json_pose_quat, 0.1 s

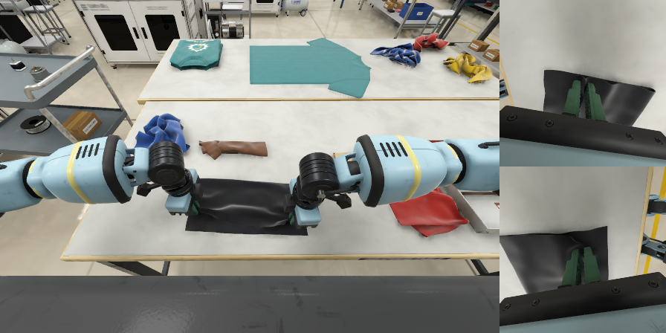R 383 -124 838, 0 5 -100, -100 -7 0, 7. L 414 161 836, -1 -5 -100, 100 -7 -1, 10. Base. Head 0 52. Camera 162 0 1359, 62 0 -79, 0 -100 0
{"right": {"position": [0.383, -0.124, 0.838], "rotation": [0.018, -0.731, 0.682, 0.016], "gripper": 0.007}, "left": {"position": [0.414, 0.161, 0.836], "rotation": [0.017, 0.731, 0.681, -0.022], "gripper": 0.010}, "base": [0.000, 0.000, 0.000], "head": [0.000, 0.908]}

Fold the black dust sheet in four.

{"right": {"position": [0.382, -0.124, 0.839], "rotation": [0.019, -0.731, 0.682, 0.017], "gripper": 0.012}, "left": {"position": [0.411, 0.162, 0.836], "gripper": 0.017}, "head": [-0.001, 0.907]}
